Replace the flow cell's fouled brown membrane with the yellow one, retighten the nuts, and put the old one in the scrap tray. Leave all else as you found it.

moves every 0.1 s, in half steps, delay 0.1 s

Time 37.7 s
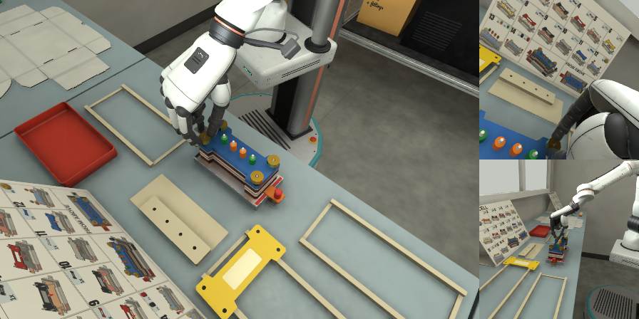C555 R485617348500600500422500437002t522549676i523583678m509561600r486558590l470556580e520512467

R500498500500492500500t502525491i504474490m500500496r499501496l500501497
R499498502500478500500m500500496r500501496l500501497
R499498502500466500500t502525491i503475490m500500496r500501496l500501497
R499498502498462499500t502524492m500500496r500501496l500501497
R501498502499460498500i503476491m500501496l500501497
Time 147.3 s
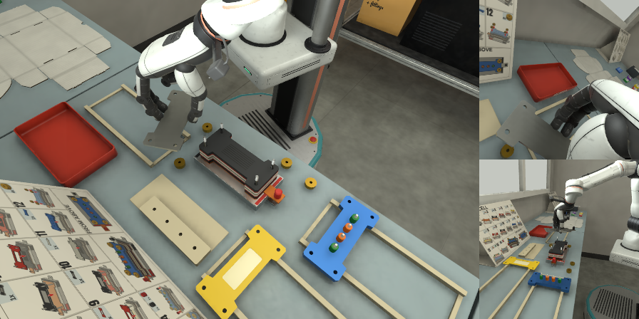C555 R468613359497600502403497526048t522532676i533601678m508601678r486560580l469560573e518516453

R434568538504560501500
R452560530504544501500
R468554520502532501500
R483542510501516502500
R495534505
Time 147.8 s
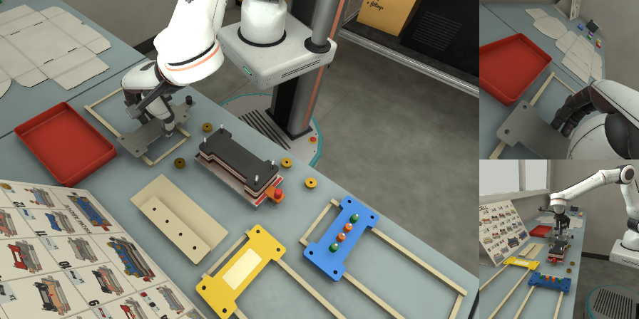C555 R454630366499600505424496565048t522532676i533601678m508601678r486560580l469560573e509525438

R501526504500500500500
R501520504
R499508502
hold
hold
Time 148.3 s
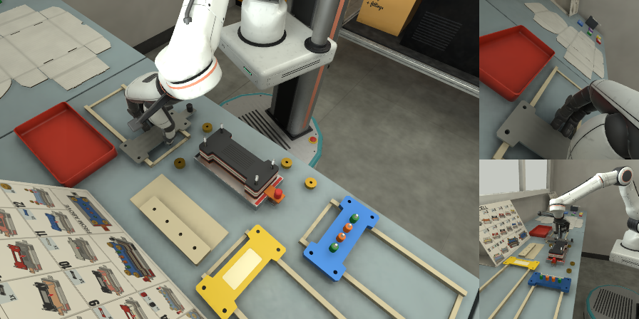C555 R454636366499600505424496565048t521532676i533601678m508602678r486560580l469560573e508527435

R499496502
hold
Rt501525494m500488497r499501499
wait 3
R501496502
hold
Rt501524495
R501500502t501511498i499494499m500494498
R501502502t500499500i500501500m500500501
Rm500501500
Rt500499500i500502500m500502500
Rt500498500i500502500m500502499
R501500502t500497500i500503500m500503500
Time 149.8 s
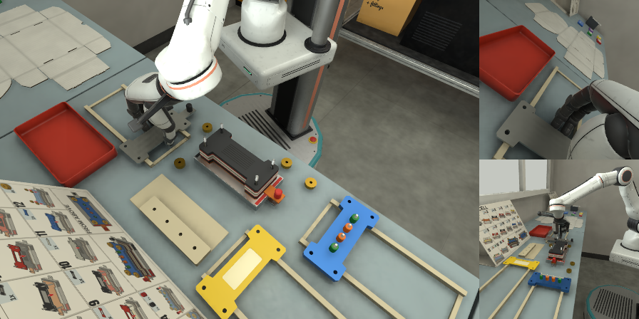C555 R454636366499600505424496565053t521530676i533604678m509604678r485561579l469560572e508528435

Rt500494500i500504500m500504500r500499502l500500503
Rt500493500r500497509l501497507
Rr500498507l502495507
Rt500495501l501497507
Rr501498505l500500504
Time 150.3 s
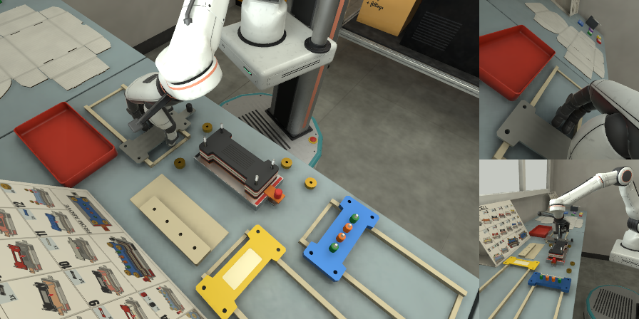C555 R454636366499600505424496565062t521525676i534608678m509608678r485558587l470556579e508528435

R501498502l500500503
R501488502t501497500r500498504l501500502
R501474502r500500503l501500502
R507456498499494502500t501500500l501500501
R516444494500486500500t500502500r500501502
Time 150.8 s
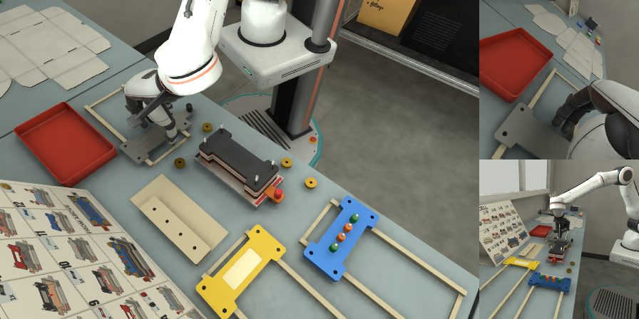C555 R454633366499600505424496565065t522522677i533608678m509608678r486556593l470556584e508527436

R535434485500470500500t500503500
R557428474498448499500
R574426466498434501500
R579426461498428501500
R581442460498426499500
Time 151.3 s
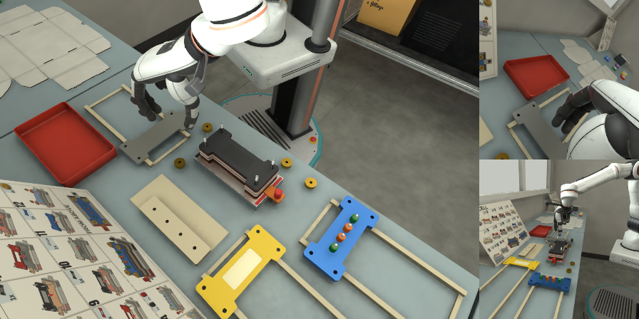C555 R468614359497600504404496526062t522524677i533608678m509608678r486557594l470556584e516518448

R579468461499426498500
R581490462497426497500
R581496460497426497500
R579498461497428497500
R575500462495432495500
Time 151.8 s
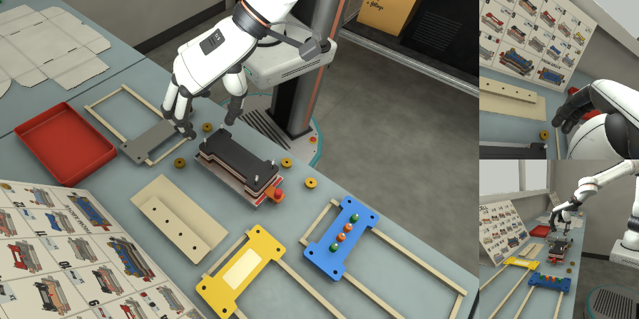C555 R490608347495600501410496456062t522524677i533608678m509608678r486557594l470556584e522513463

R560510471495444495500
R541524480497460497500
R522534489497478497500
R509540498
R499538502
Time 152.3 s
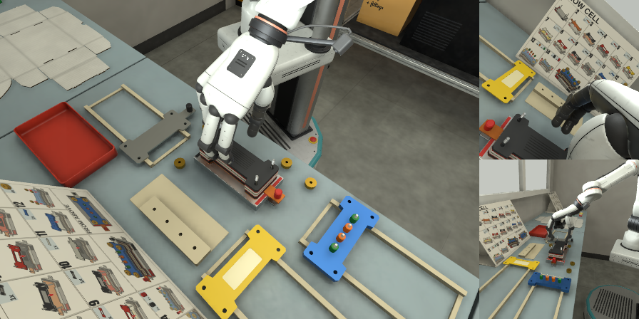C555 R503614341497600499434497425062t522524677i533608678m509608678r486557594l470556584e522512466

R497540503499500498500
R499536502
R499532502
R499520502
hold
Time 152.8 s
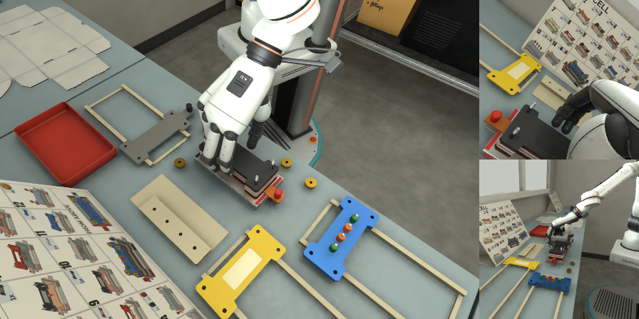C555 R503624341498600499434498424062t522524677i533608678m509608678r486557594l470556584e522513462

hold
R499498502i500499500m500499500
Rt499506500i500494500m500493500
R498498499t499512500i500488500m500488500
Rt500512500i500488500m500489500
Rt500501499i500500499m500500499
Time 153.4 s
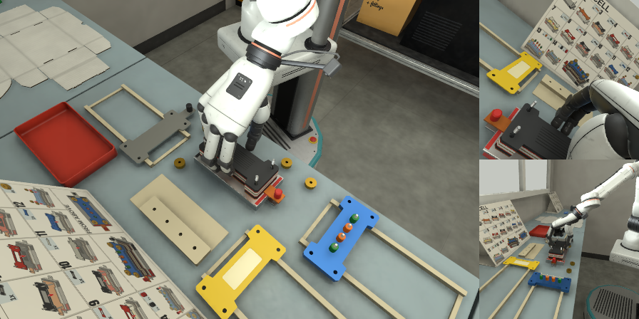C555 R503624341498600498434497425051t521529677i534602678m509602678r486557594l470556584e522513462

Rt501511498i499495499m500494498r500501497l500500498
R499500502t501517496i499492498m500491497r500500496l501500496
R499496502t501519496i499489498m500489497r500500496
R499492502r500500496l501501496
R499488502r500500496l501501496
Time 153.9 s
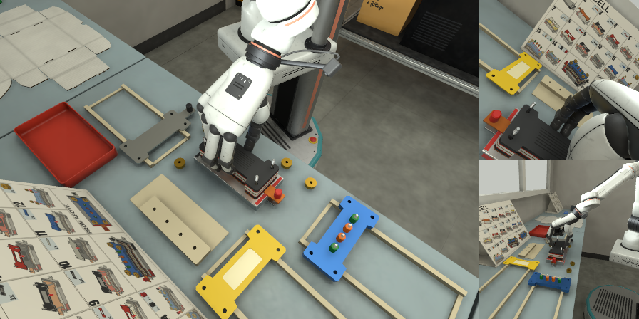C555 R502624341498600498434497425047t521531677i534600678m509600678r486557590l470556581e522513462

R499492502t501515497i499494499m499494498r500500496
R499492502r500501496l500501497
R499488502t501511498i500497499m499493498r499501496l500501497
Rm500493498r499501496l500501497
Rr500501497l500501497
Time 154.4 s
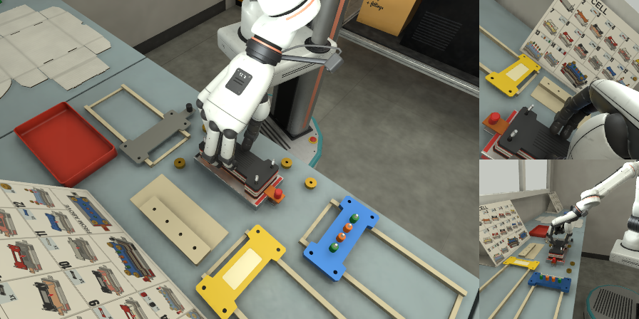C555 R503622341498600498434498425033t521540675i533593677m509596677r486558584l470558575e522513463

Rr500502497l499501498
hold
Rr499502499l500501499
hold
R499496502
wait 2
